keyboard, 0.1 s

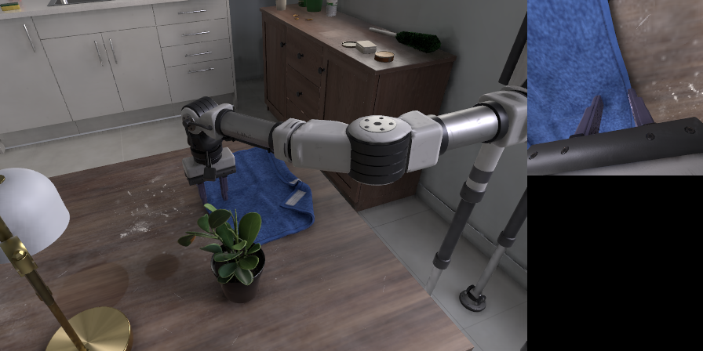R -139 550 654, 0 100 0, -91 1 -41, 40. Camera 1321, -2 60 80, 100 3 0

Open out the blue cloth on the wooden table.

> d8 r13 s2 x10
